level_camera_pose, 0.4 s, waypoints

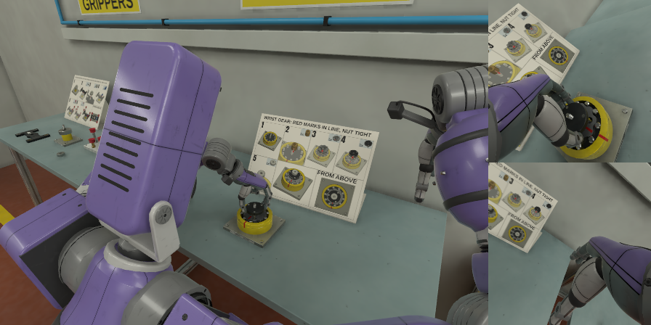R 344 293 460, 0 100 0, 59 0 81, 96, tips 15 -12 123, 21 106 124, 4 106 125, -13 107 122. L 23 528 701, 0 100 0, -94 0 -34, 49, tips 15 -14 124, 24 -79 125, 6 -78 125, -10 -42 56. Base. Camera 1463, -1 47 88, 100 2 0
R586573365500600500559500581096t500500500i500500500m500500500r500500500 L506632425500600500406500466049t500500500i500500500m500500500r500500500 B500500500

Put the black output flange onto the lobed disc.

L506632425500600500406500466056t500504500i500496500m500496500r500501500
